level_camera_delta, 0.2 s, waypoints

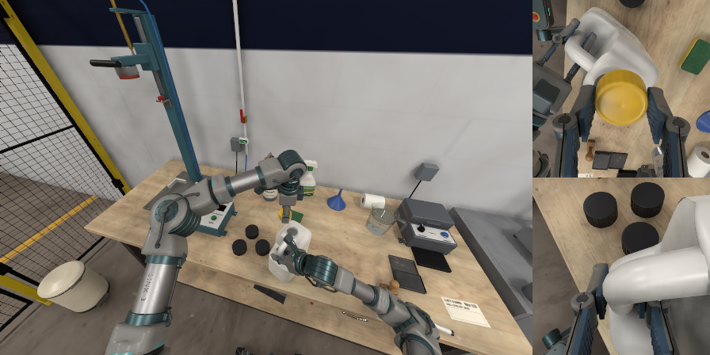R 45 677 352, -56 62 55, 70 0 71, 22. L 69 497 410, 1 100 7, 10 -7 99, 46. Base. Camera 1721, 0 63 78, 100 0 0

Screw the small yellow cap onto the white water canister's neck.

R502501500499501501478 L527504493495490500491 B500500500
